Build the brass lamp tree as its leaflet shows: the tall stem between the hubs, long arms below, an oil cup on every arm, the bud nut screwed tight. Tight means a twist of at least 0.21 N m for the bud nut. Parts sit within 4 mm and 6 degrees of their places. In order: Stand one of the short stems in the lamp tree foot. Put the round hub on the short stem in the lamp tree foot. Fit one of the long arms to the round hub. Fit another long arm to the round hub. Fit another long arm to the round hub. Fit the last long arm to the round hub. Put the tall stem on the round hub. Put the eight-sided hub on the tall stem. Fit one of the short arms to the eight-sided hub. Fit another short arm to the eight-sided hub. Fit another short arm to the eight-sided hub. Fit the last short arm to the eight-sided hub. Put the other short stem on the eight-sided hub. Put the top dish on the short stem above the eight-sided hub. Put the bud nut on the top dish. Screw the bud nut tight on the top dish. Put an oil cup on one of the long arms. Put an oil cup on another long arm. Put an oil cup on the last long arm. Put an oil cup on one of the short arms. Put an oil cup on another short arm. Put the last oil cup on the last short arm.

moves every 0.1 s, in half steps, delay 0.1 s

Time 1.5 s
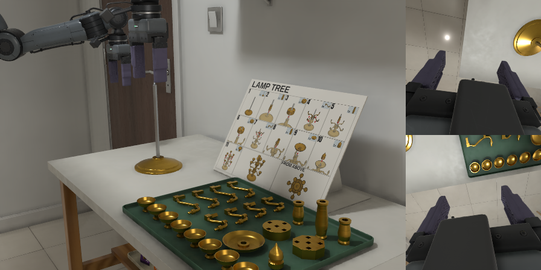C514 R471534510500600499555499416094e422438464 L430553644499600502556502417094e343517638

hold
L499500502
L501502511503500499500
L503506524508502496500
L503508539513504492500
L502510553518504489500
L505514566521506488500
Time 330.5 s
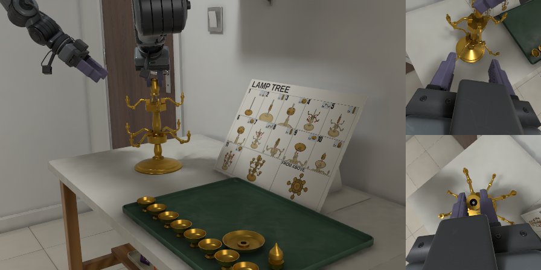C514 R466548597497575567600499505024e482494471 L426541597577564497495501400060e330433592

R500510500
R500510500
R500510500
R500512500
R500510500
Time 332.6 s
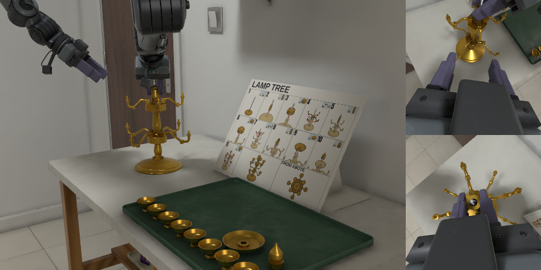C514 R466554597497575567600499505024e481494472 L426541597577564497495501400060e330433592

hold
hold
hold
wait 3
R501498498
R501496498
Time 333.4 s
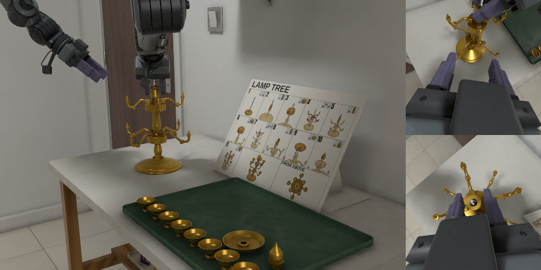C514 R466554597497575567600499505036e481494472 L426541597577564497495501400060e330433592

R499488496
R500478492
R502466486
R503458482
R508460473
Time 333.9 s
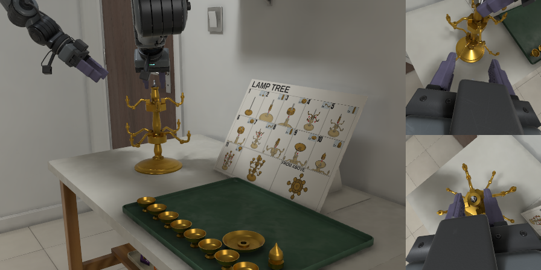C514 R466546594497575567600499505036e482495467 L426541597577564497495501400060e330433592

R513466464
R521476452
R529486442
R533492435
R535494433
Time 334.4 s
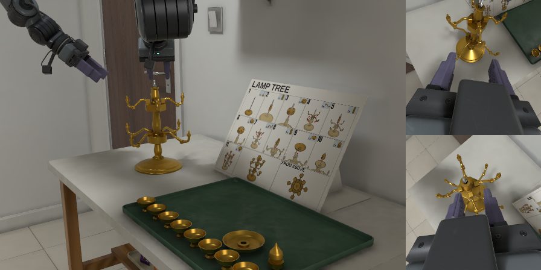C514 R473540579497575567600499505036e486496452 L426541597577564497495501400060e330433592

R536494432
R535496433500502500505
R533502433
R531508434500504500506
R528516436498508499500
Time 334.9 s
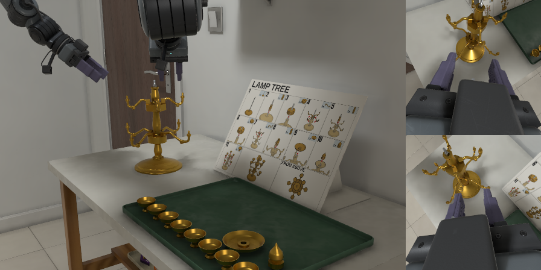C514 R482540560499575567600499503042e490494433 L426541597577564497495501400060e330433592

R528524436497510501505
R528528436497512501500
R529532434498512499504
R528530436498512499500
R528530436498512499504
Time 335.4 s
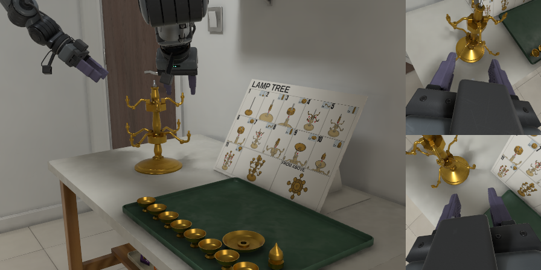C514 R489547543505576565600500493051e491489420 L426541597576564497495501400060e330433592

R528532436497512501500
R529532434497510501505
R529530434498512499500
R527530433498512499504
R527530433497512501500
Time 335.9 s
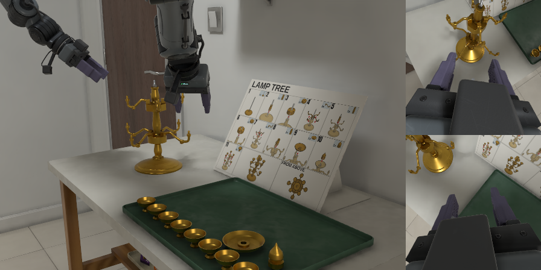C514 R498556523512577562598500481064e493480404 L426541597576564497495501400060e330433592

R529530434497512501504
R527530433498512499500
R525530432498512499505
R527532433497512501500
R529532434497510501504
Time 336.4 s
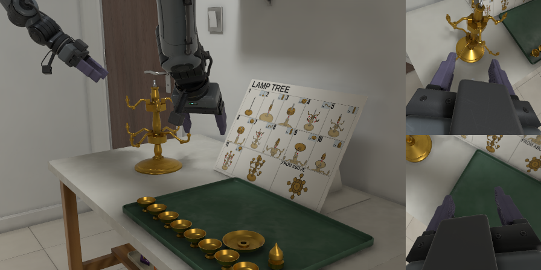C514 R504564506518579559596500471073e493474396 L426541597576564497495501400060e330433592

R529530434498510499500
R527530433498512499504
R527528435498512499500e508478481
R529528434498512499505
R531530434497512501500
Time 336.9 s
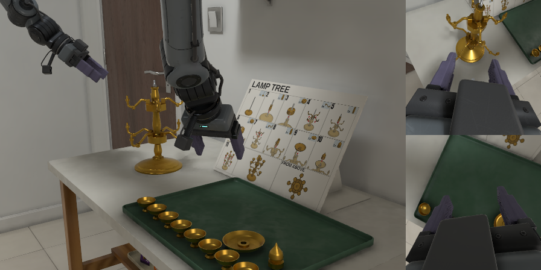C514 R513573485525580555592500460086e495466389 L426541597577564497495501400060e330433592

R527532433497512501504
R529530434498512499500
R527530435497510501503
R525532441497510501500
R520534450498510499500
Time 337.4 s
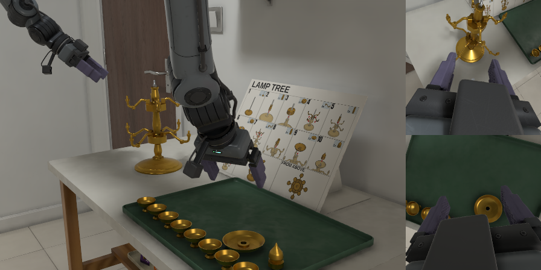C514 R520580468529581551587500451093e495463386 L426541597576564497495501400060e330433592

R511540466
R508546480500504500500
R505548491
R501548498
R500540500
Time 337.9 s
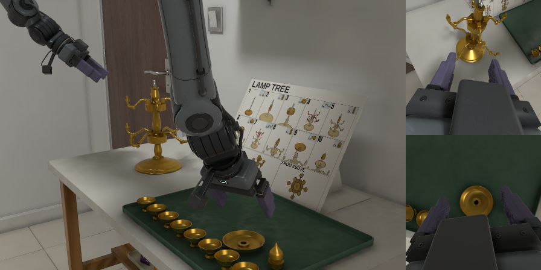C514 R523593461531581550585500447093e492468390 L426541597576564497495501400060e330433592

R500528500498500499500
R498516499
R500508500
hold
hold
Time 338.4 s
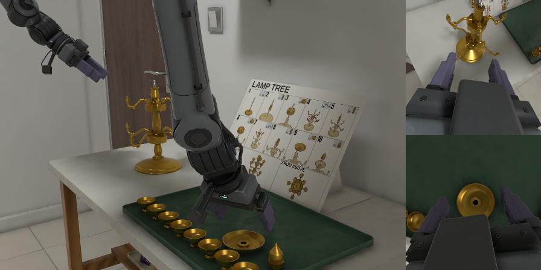C514 R523598461531581549585499447093e490473394 L426541597577564497495501400060e330433592

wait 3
R500504500
R500508500
R497512501
R499512502
R499510502
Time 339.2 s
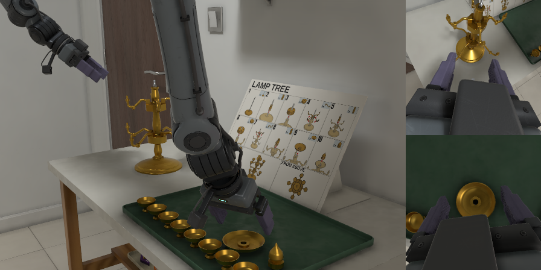C514 R522601461531581549585499447093e490475396 L426541597576564497495501400060e330433592

R500510500
R498512499
R499512502
R499510502
R500510500
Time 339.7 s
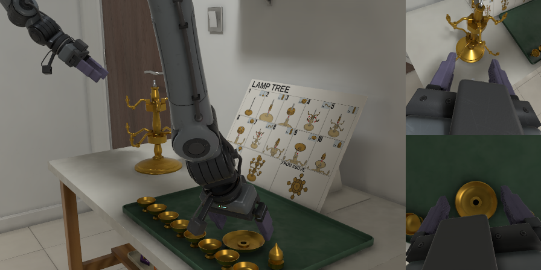C514 R522604462531581549585499447093e489477398 L426541597576564497495501400060e330433592

R499512497
R500512500
R500512500
R500510500
R500510500
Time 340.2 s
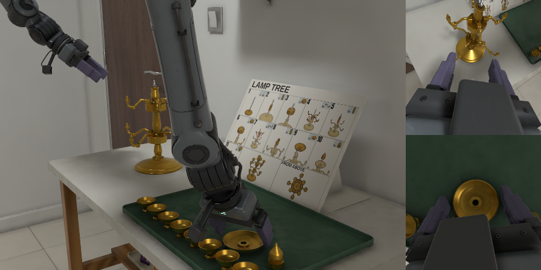C514 R522607461531581549585499447093e489479401 L426541597577564497495501400060e330433592

R500510500
R500508500
hold
hold
R502500501
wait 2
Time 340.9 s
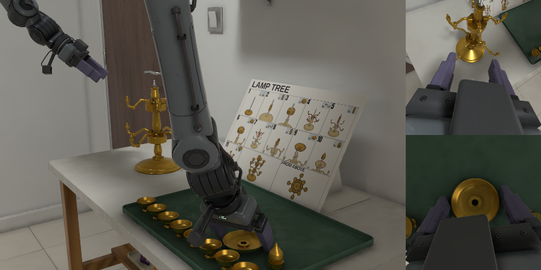C514 R522609461531581549585499447093e489480402 L426541597577564497495501400060e330433592

hold
R500500500499500502460
R500500500499500502460
R500500500500500500460
hold
R500500500500500500460
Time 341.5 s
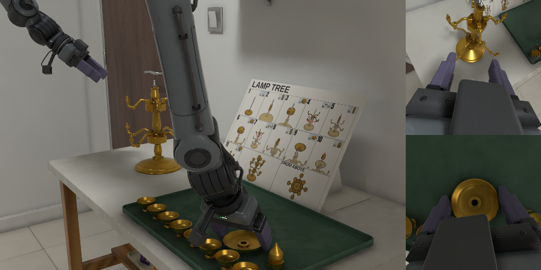C514 R522609461531582549585500447084e489480402 L426541597577564497495501400060e330433592

R500500500500500500490
R500500500500500500490
R500500500500500500490
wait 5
R500498500
R500492500
R500484500
R502476501
R502468501
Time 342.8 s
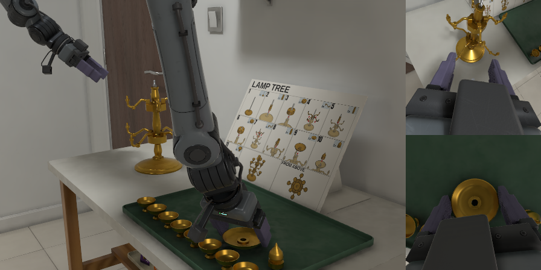C514 R522606462531582549585500447084e489479401 L426541597577564497495501400060e330433592

R501458504
R497452510
R493446521
R492444533e512476476
R487450548
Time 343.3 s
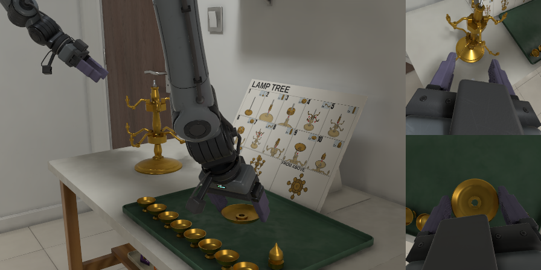C514 R521592466531582549585500447084e491470392 L426541597577564497495501400060e330433592

R484458558
R478462564
R477464566
R480466565
R480466565
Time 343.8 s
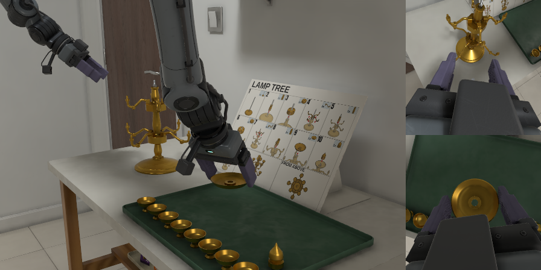C514 R516582482531582549585500447084e490471392 L426541597577564497495501400060e330433592

R479466567
R479466567
R479464567
R480464565
R479466567
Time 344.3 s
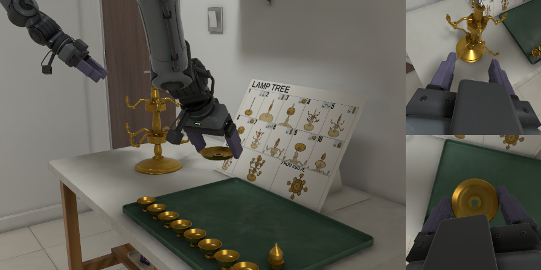C514 R511572500531582549585500447084e486477398 L426541597576564497495501400060e330433592

R477466566
R479464567
R479466567
R477466566503498499500
R473466567502496501500e492524546
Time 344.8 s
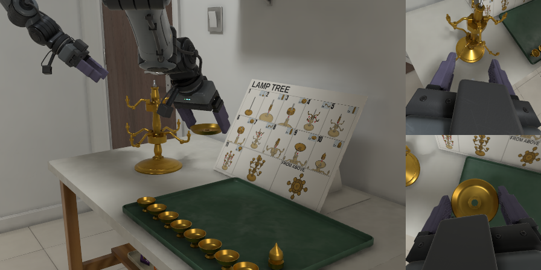C514 R504562521531581549585500448084e479486410 L426541597577564497495501400060e330433592

R471468566500490500500
R471470566500486500500
R467470565500482500500
R463470566500478500500
R463472566500476500500
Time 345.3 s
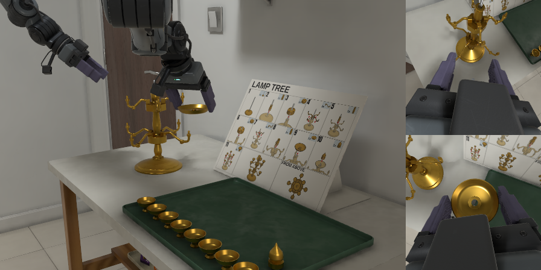C514 R496554538524582553591500459084e479490420 L426541597577564497495501400060e330433592

R463472564500476500500
R465470565500476500500
R463472564500476500500
R463472564500474500500
R463470564502474501500
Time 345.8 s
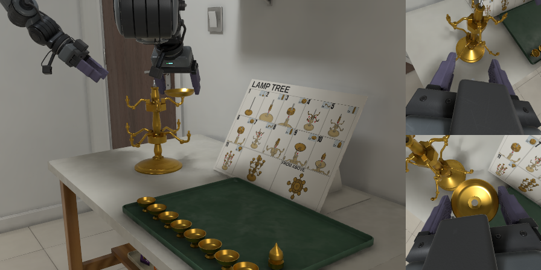C514 R485546558510582557599499484084e480495437 L426541597576564497495501400060e330433592

R466472563502476501500
R464474562499478502500
R466476561500480500500
R470480556500484500500
R473488546500490500500
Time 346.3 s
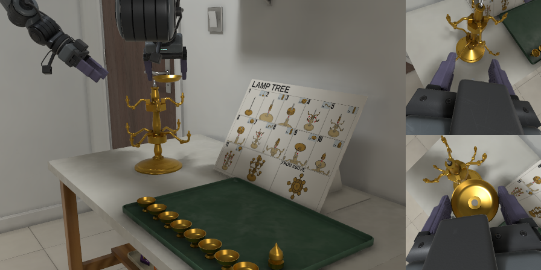C514 R477540574499581558600499503084e478496449 L426541597577564497495501400060e330433592

R476496543
R479500540500498500500
R480500538
R480502538
R480502538
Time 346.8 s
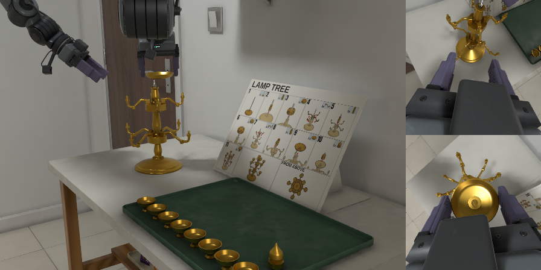C514 R470539586497582558600499506084e477496462 L426541597577564497495501400060e330433592

R482502536
R483500535
R487500529
R490500520
R495500511
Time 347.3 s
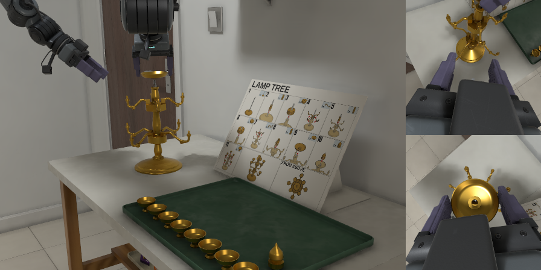C514 R466540595497582558600499506084e476494472 L426541597576564497495501400060e330433592

hold
R500500500
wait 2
R500500500
R502502501
R502504501
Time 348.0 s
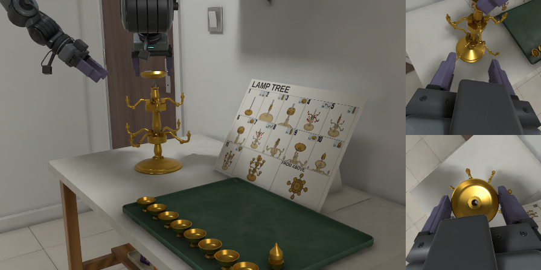C514 R465540596497582558600499506084e476494474 L426541597577564497495501400060e330433592

R502504501
R502506501
R500508500
R500508500
R500508500
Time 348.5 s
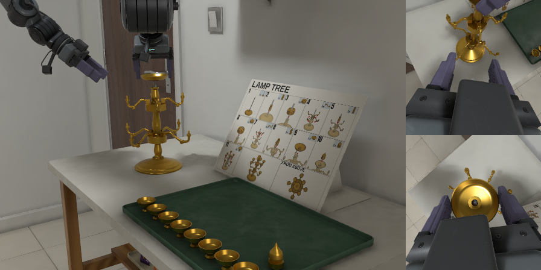C514 R466542596497582558600499506084e476494474 L426541597577564497495501400060e330433592

R500508500
R500508500
R500506500
hold
hold
